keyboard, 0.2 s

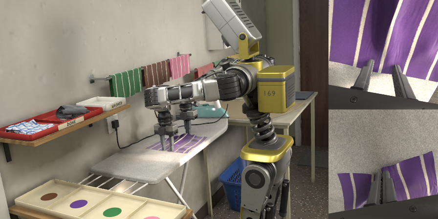R 69 602 1924, 1 100 0, 85 -1 -53, 2. L -45 619 1744, 0 100 0, 84 0 -54, 36. Base. Camera 1513, -2 24 97, 99 10 0

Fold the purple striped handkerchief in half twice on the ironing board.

R> z3 L> r1
